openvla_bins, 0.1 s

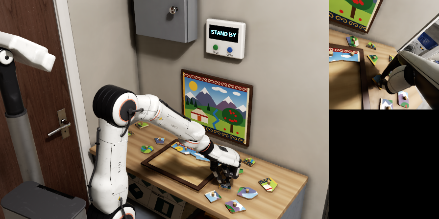R 247 285 1463, 9 89 45, 97 -17 14, 0, tips 21 50 177, 23 78 179, 9 61 96, -14 57 85, -30 57 77. Base. Camera 952, -5 -89 -45

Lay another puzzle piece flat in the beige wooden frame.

127 122 126 128 129 128 1 128 128 128 128 128 128 128 128 128 128 129 128 128 128 128 128 128 128
